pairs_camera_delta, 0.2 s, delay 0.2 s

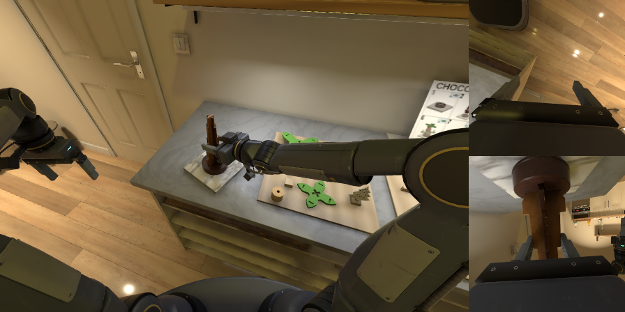R -74 -46 606, -73 -22 65, -65 54 -54, 52. L -473 57 533, 0 71 71, -100 2 -2, 110. Base. Camera 1388, 0 -70 -71

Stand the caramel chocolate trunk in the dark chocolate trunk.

R: position x=+0 y=+3 z=+3 rotation rx=-0.1 ry=+0.0 rz=-0.1 grip=-5 | L: position x=+1 y=+3 z=+3 rotation rx=+0.0 ry=+0.1 rz=+0.0 | base forward=+0 left=+0 turn_left=+0.0
